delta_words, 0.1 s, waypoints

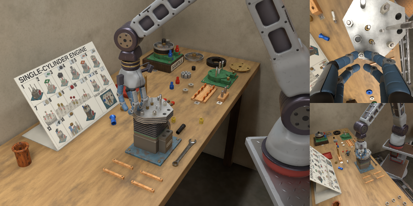R -77 574 921, 0 100 0, 67 0 -74, 10, tips 18 -13 146, 18 13 147, -18 12 145, -18 -11 145. Base. Camera 761, 0 52 86, 100 0 0

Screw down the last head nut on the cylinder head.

R left 5 away 12 cw 40 close 10t500517492i500477488m500479490r500521490 B500500500
